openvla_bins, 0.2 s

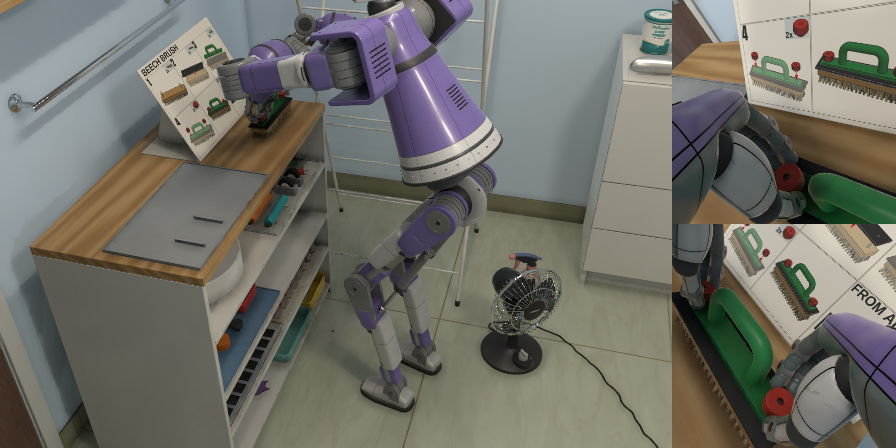R -175 -412 2303, 8 89 44, -96 18 -20, 25, tips 15 26 124, 24 65 125, 7 66 125, -10 40 66. L -224 -320 2178, -6 72 70, 85 -33 41, 25, tips 15 -26 124, 24 -66 126, 7 -66 126, -10 -40 66. Base. Camera 1081, -3 -81 -59

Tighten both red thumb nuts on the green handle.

130 128 128 130 164 154 59 128 128 128 127 127 128 128 128 128 128 128 128 128 128 128 129 164 154 53 128 126 127 128 128 127 128 129 127 128 128 127 128 128 128
